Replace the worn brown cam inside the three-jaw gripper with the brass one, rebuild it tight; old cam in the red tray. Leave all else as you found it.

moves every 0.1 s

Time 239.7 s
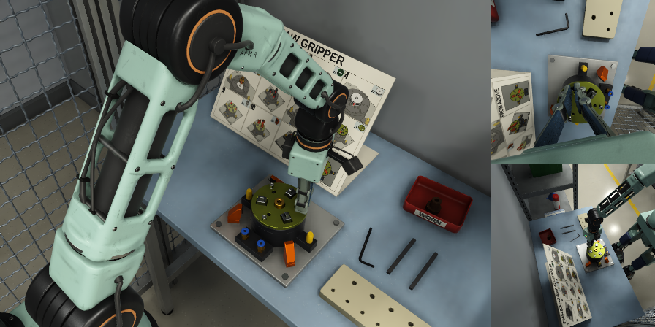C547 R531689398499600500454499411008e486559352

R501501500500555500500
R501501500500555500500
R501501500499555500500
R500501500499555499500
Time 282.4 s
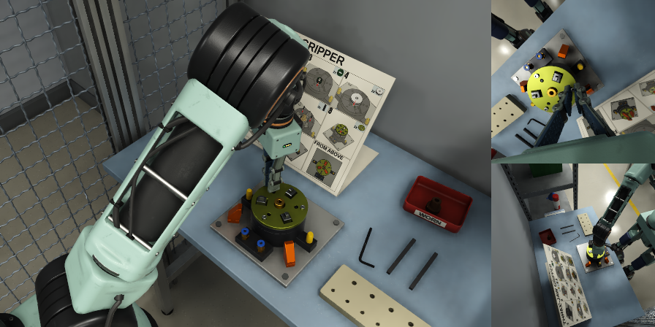C547 R515689412500600500465500594008e502565344

R500502500500550500500
R500502500500554500500
R500502500500555500500
R501502499500555500500
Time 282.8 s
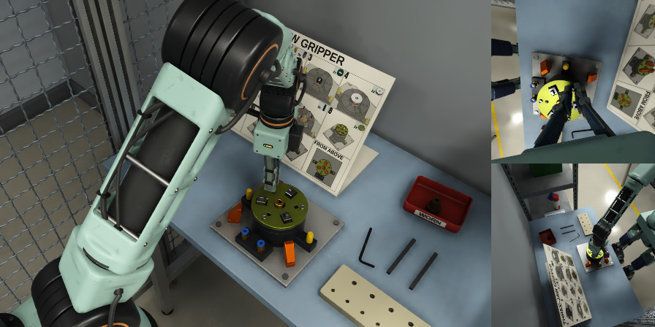C547 R515689412500600500542500591008e496563347

R500502499500555500500
R500502499499555500500
R500502499499555500500
R500502499499556500500
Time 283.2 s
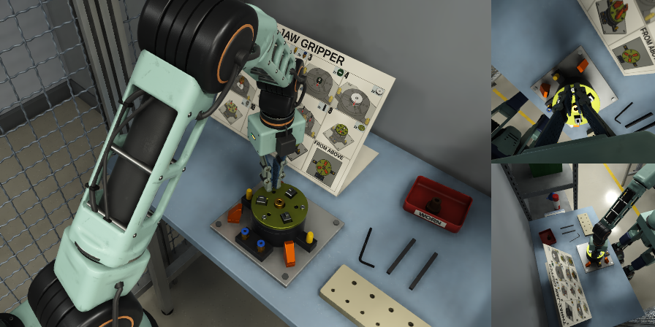C547 R516689412500600500595500532008e490561351

R500502499500556500500
R499502499500555500500
R499502499499555500500
R499502499499555500500
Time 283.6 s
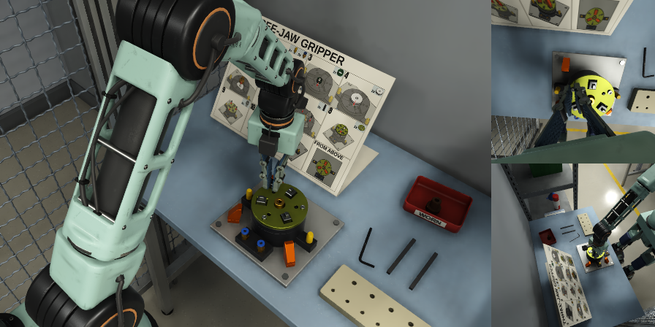C547 R516689412501600500589499455008e484560354

R499502499500555500500
R499502499500556500500
R499502499500555500500
R499502499500556500500
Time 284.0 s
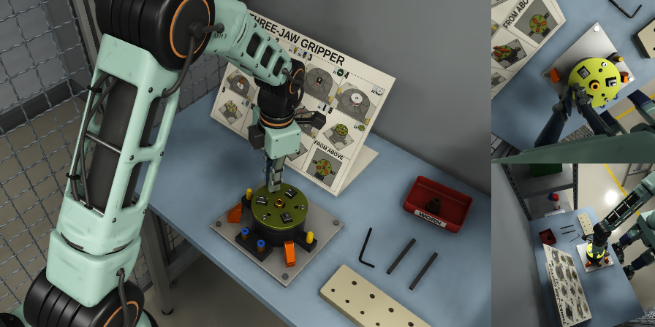C547 R516689412501600500528500404008e479560358

R499502499500556500500
R499502500500555500500
R499502500500555500500
R499501500500556500500
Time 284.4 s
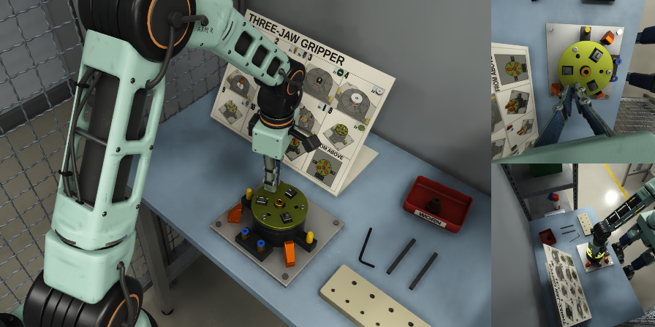C547 R516689412500600500450500413008e473560361

R499501500500555500500
R499501500500556500500
R499501500500543500500
R500501500500522500500
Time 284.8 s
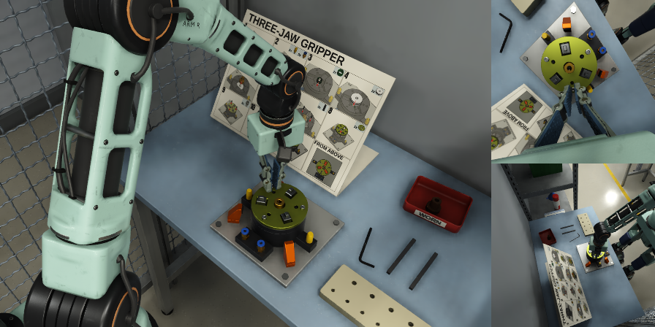C547 R516689412500600500407500463009e468561365

hold
hold
R500501500500520500500
R499501500500539500500
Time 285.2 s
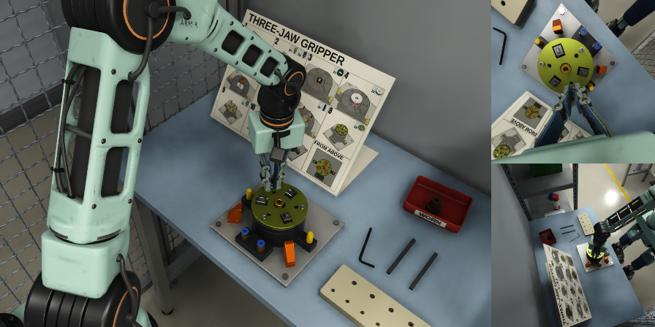C547 R516689412500600500401500483008e467562366

R499501500500546500500
R499501500500544500500
R499501500500529500500
R500500500500484500500
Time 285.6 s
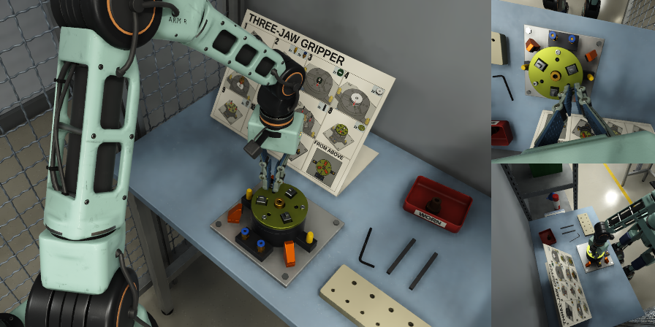C547 R515689412500600500404500527008e463563368

hold
hold
hold
hold
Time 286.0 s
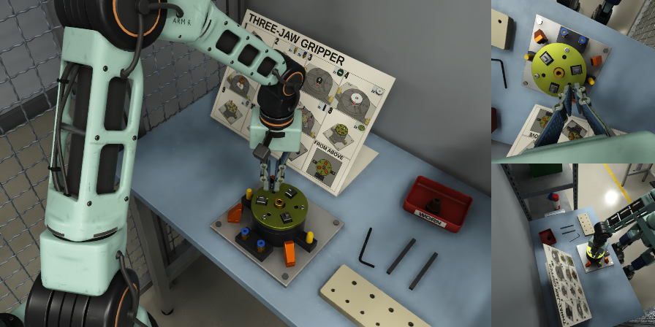C547 R516689411500600500400500509008e465562367

R500500501500500500514
R500500501500500500510
hold
hold
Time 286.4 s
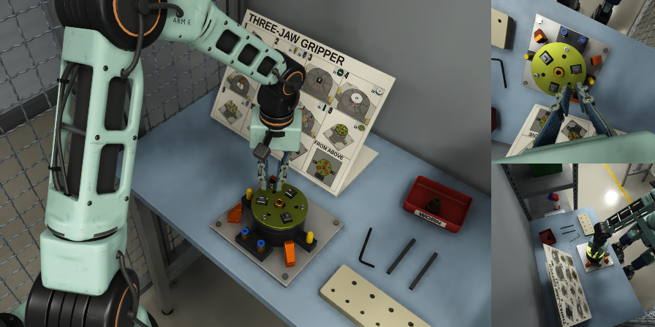C547 R516689412500600499400500509018e465562368

R500495500
R501487500
R500481500500499500500
R498481499500495500500
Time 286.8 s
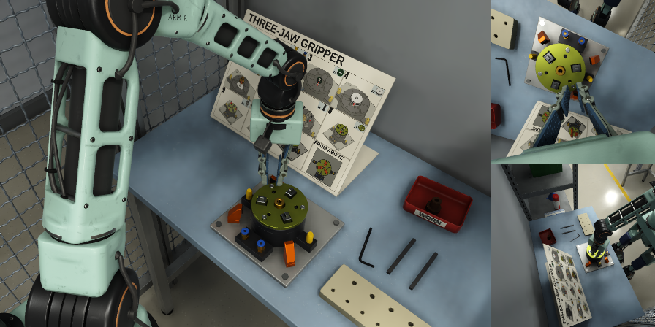C547 R516683412500600500400500508018e464561365

R494487497500487500514
R490494495500477500500
R486498493500468500500
R483499492500460500500
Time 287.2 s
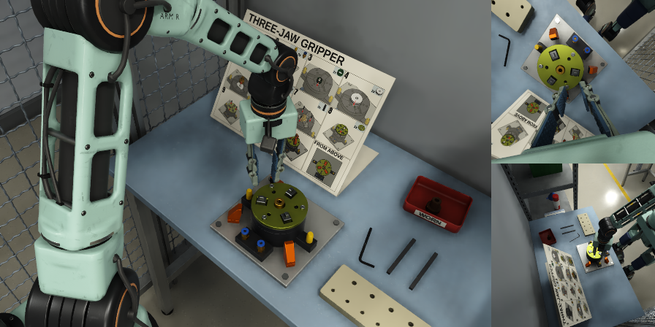C547 R511680409500600500405500469032e463557359

R481500492500457500500
R481500491500455500500
R481500491500456500500
R482500491500458501500
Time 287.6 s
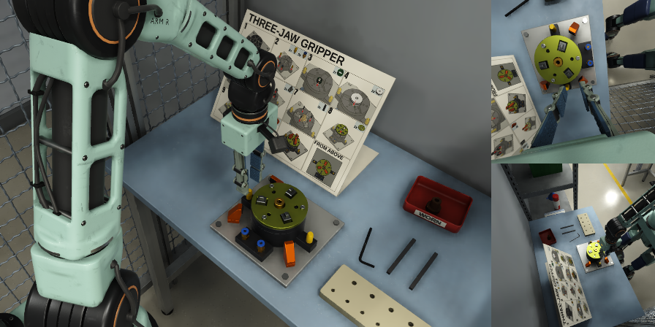C547 R502680405501600500445501416032e463553352

R483502492500463501500
R487506494499470500500
R490512496499477500500
R494520498500485501500
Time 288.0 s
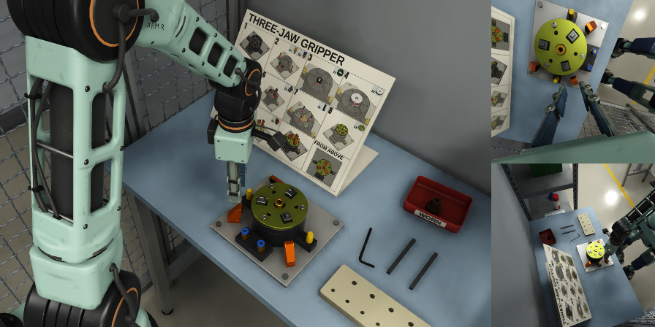C547 R497684403500600500484500401032e463552349

R497522499500492501500
R498518499500497500500
R499510500
R500504500
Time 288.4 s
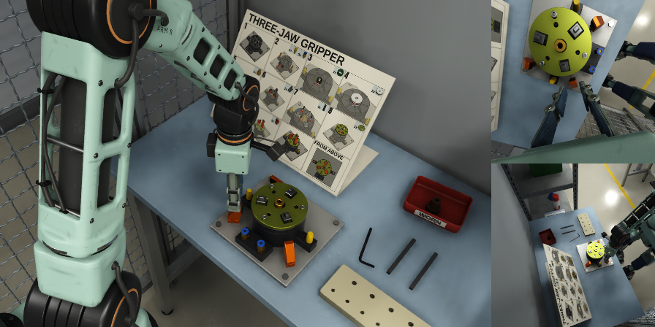C547 R496690403500600500488500401032e465554354

hold
hold
R500510500
R500521500
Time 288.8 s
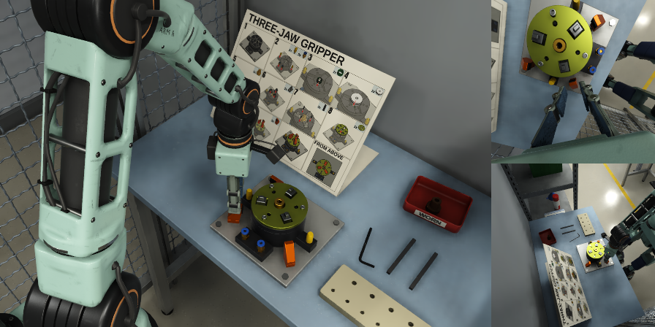C547 R497693403500600500488500401032e466555355

R500526500
R500522500
R500515499
R500509499
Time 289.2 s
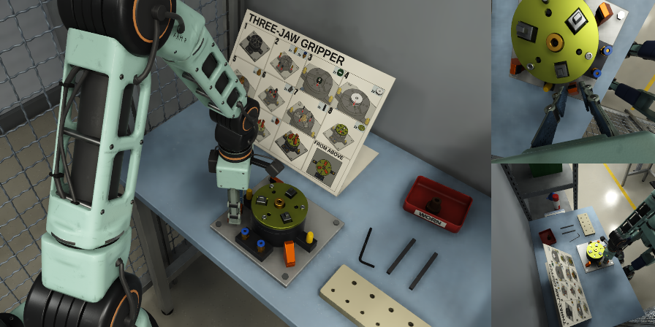C547 R497702403500600500488500401032e468559361

R500505500
R500504499
R500503500
R500502500
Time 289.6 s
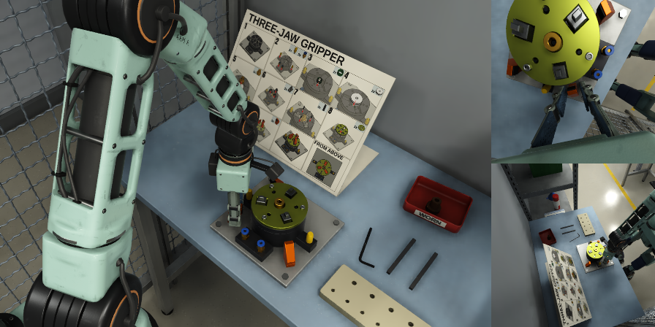C547 R497704403500600500488500401032e469560363

hold
R500500500500500500468
hold
hold
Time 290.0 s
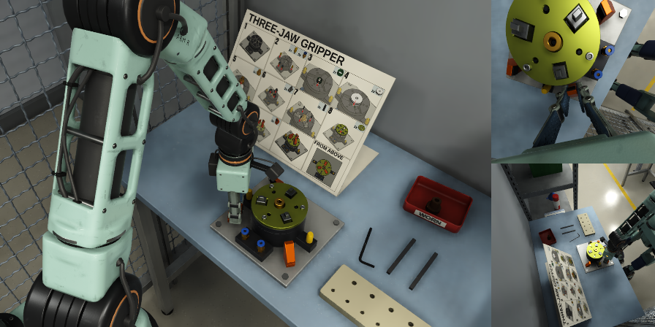C547 R497704403500600500488500401018e469560363

hold
hold
hold
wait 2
R500490499
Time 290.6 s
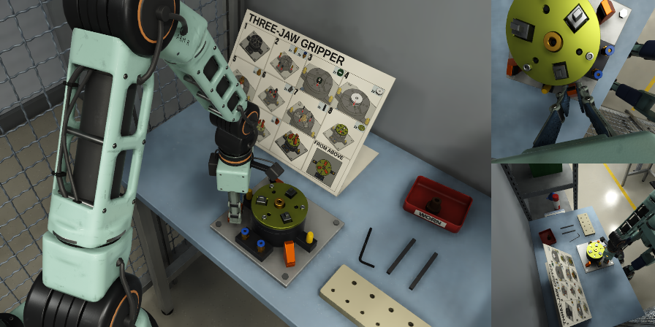C547 R497703403500600500488500401017e469560363

R500478499
R500462500
R500452502
R502450501
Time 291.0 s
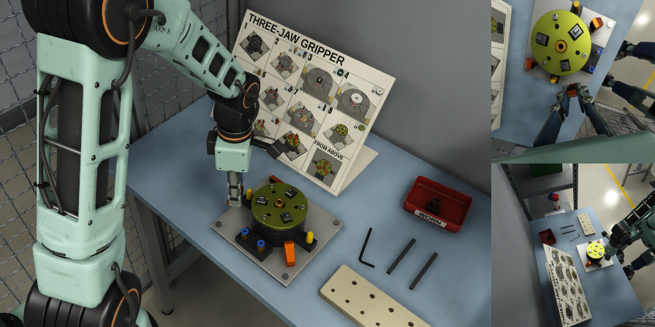C547 R497686403500600501488501401017e464554352

R507457499499501500500
R518470498499503500500
R528482498499505500500
R531493498499506501500
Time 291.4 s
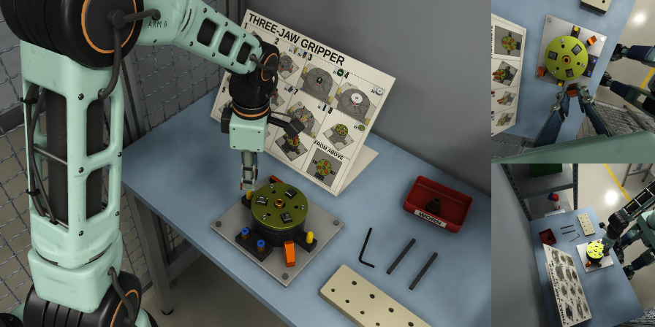C547 R505674402500600500483500401017e464551345

R528501498500505500500
R518507499500503499500
R508510499
R502507500
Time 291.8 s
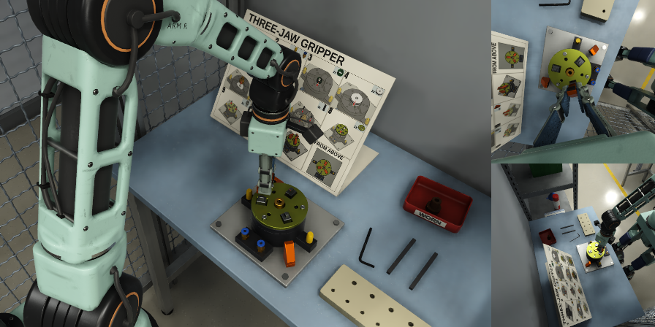C547 R512677402500600499479499402017e467553349

hold
R500500500
hold
hold
R500501500
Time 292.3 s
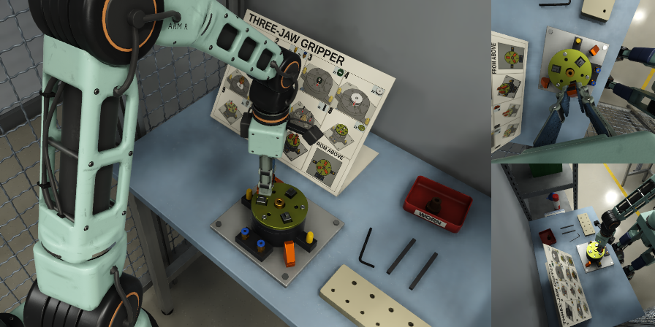C547 R512677402500600499479500402017e467553349

R499503500
R499505500
R500505500
R500504500
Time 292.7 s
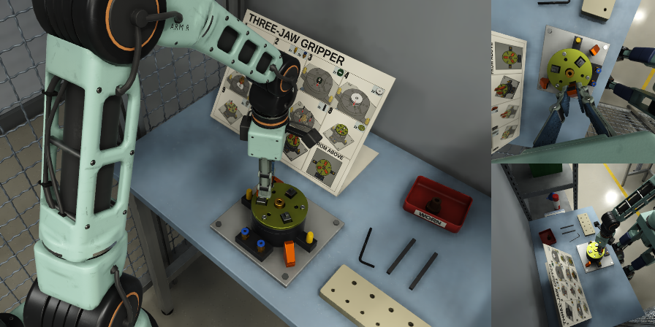C547 R512679402500600499479499402017e468553350

R500504500
R500504500
R500504500
R500503500
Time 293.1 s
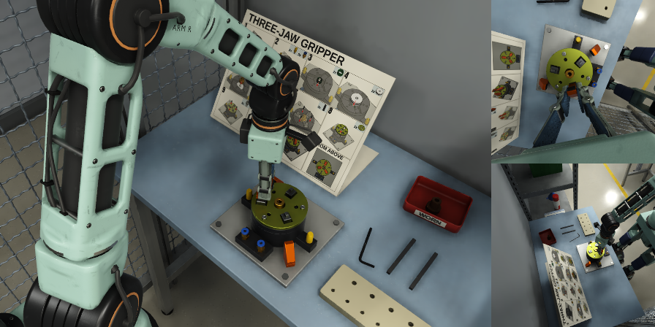C547 R512681402500600499479499402017e468554351

R500502500
R500502500
R500502500
R500502500
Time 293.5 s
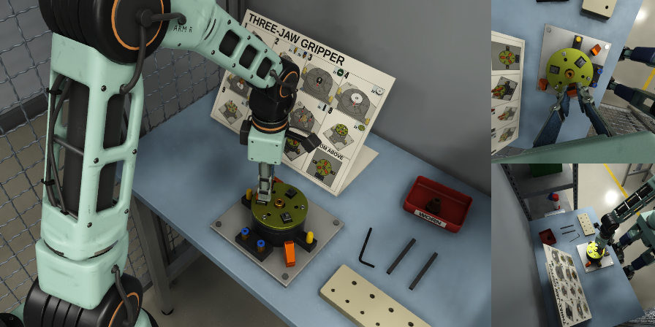C547 R512682402500600499479500402017e468554352

R500502500
R500503500
R500504500
R500504500
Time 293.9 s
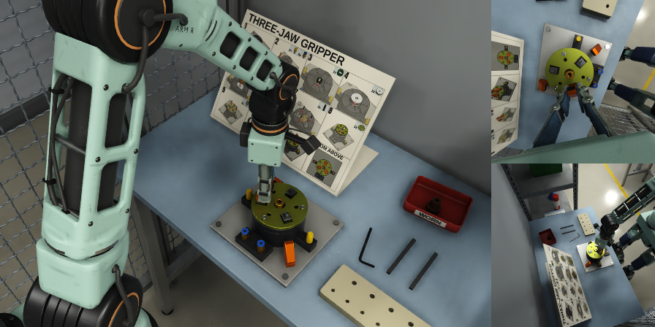C547 R512683402500600499479499402017e469554352

R500503500
R500503500
R500504500
R500505500
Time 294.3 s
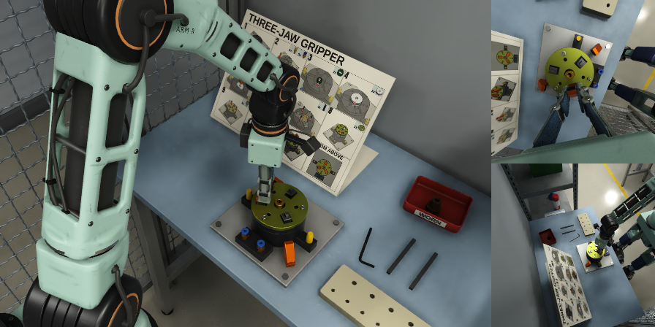C547 R512684402500600500479500402017e469555353

R500500500500500500500
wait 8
R500499500
hold
hold
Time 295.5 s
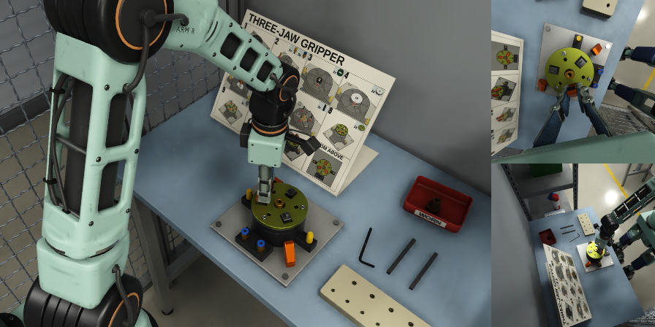C547 R512683402500600500479500402017e469555352

R500499500
hold
hold
R500498500
hold
R500500500
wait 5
R500500500500500500515
hold
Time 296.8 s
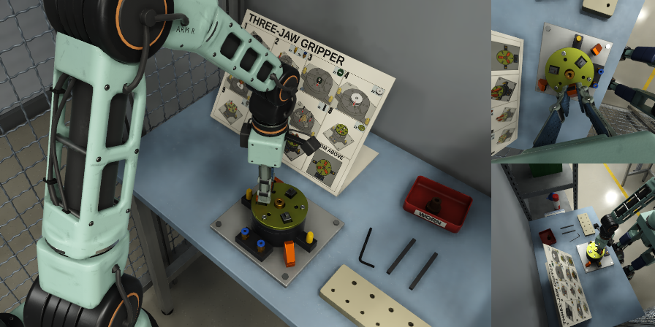C547 R512684402500600500479500402019e469555353

hold
hold
R500496499
R500485499
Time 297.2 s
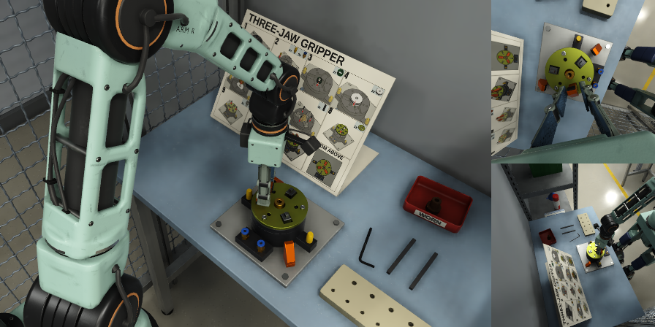C547 R512683402500600500479500402032e469554352

R500475500
R499469502500499500500
R500470505500495500500
R502477510500488500500
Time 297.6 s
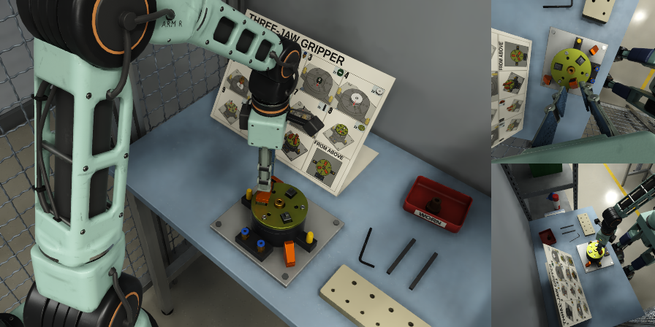C547 R512671402500600500482500402032e466551346

R506487517500478500500
R510494526499466500500
R512498531499459500500
R512499532500457500500
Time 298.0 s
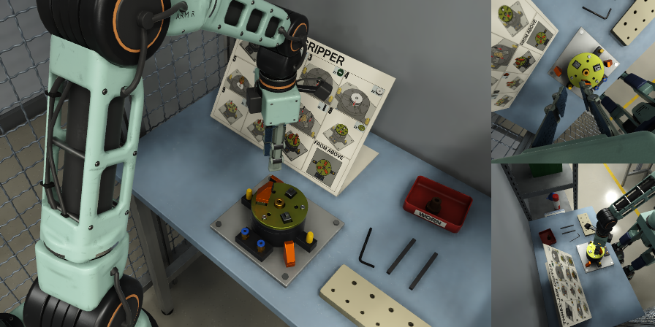C547 R516667413500600499528499404032e470554351

R511502529500461500500
R508509524501469500500
R505518517501477500500
R504530510501486500500
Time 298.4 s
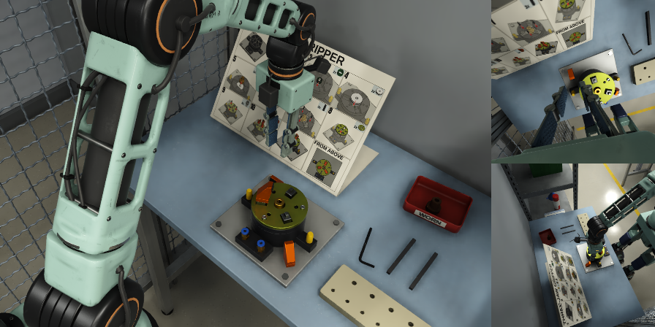C547 R519671423500600499570500428032e476559359

R502538505500494500500
R500540502
R499534500
R500524500
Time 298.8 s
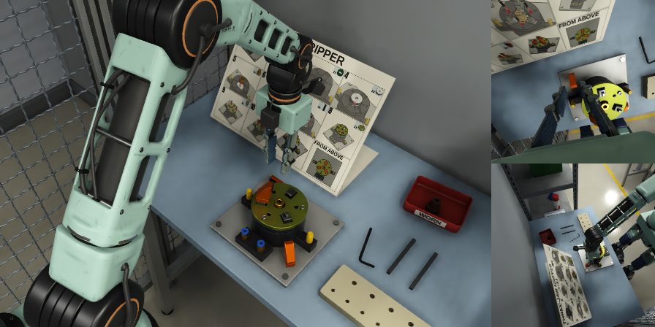C547 R520687425500600499574499432032e480566366

R500515500
hold
R500501500
hold
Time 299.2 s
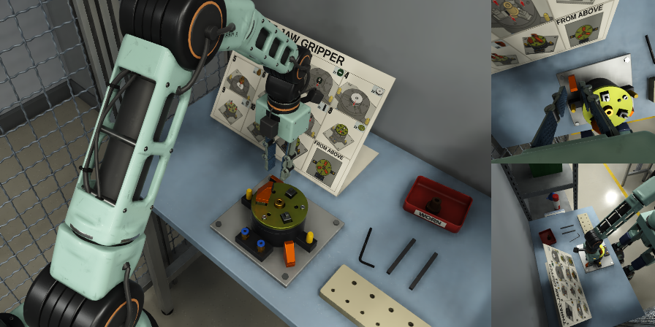C547 R520691425500600499573500432032e481567367

hold
R500510499
R499521499
R500525500
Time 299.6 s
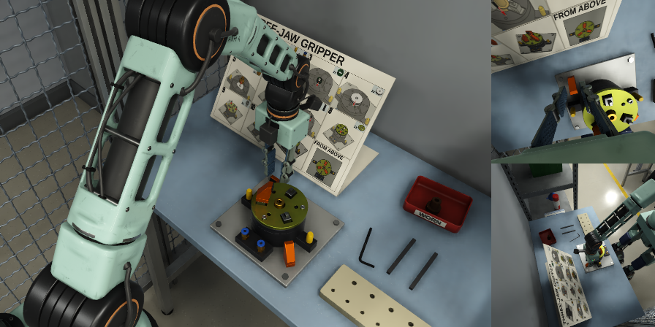C547 R519697424500600499573500432032e482569369

R500522500
R500515500
R499509500
R499505500
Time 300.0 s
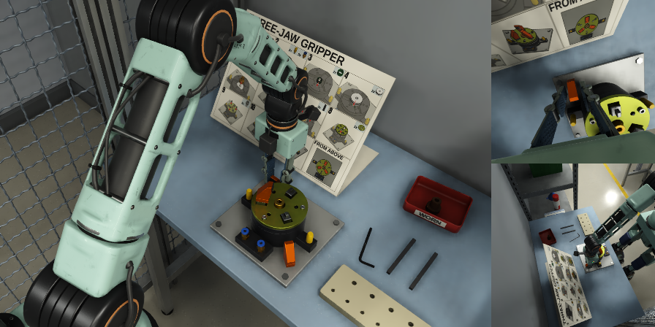C547 R519703424500600499573500432032e484572372

R499504499
R500503500
R500502500
R500501500
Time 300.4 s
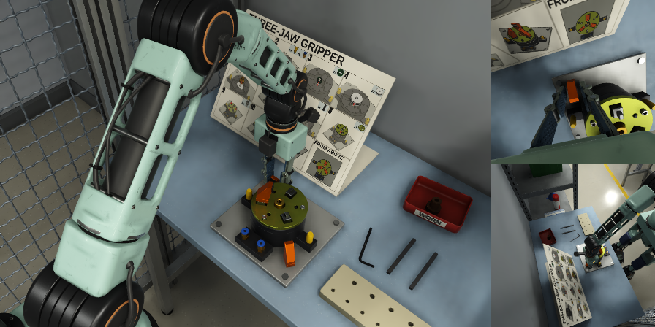C547 R519704424500600499573500432032e484572372

R500501500500500500468
hold
hold
hold
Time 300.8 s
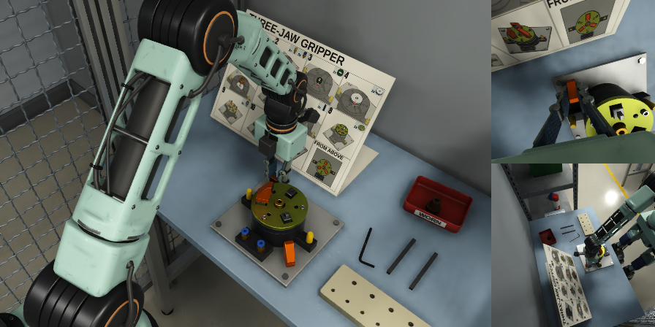C547 R519704424500600499573500432017e484573372

hold
hold
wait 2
R500488499
R500474499
